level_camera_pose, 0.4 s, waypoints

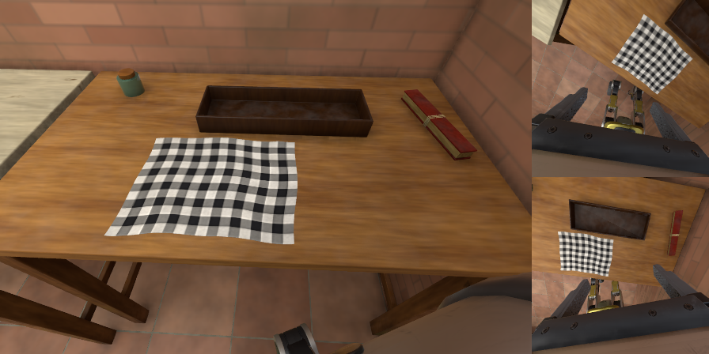R 115 -39 435, 0 100 0, 95 0 32, 110. L -233 34 205, 0 100 0, 95 0 32, 110. Base. Head -19 50. Camera 415, 0 77 64, 100 0 0
R529490359500600500595500532110 L442509301500600500595500532110 B500500500 E500500

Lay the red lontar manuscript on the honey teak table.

R528490359500600500595500532110 L441509301500600500595500532110 B517500460
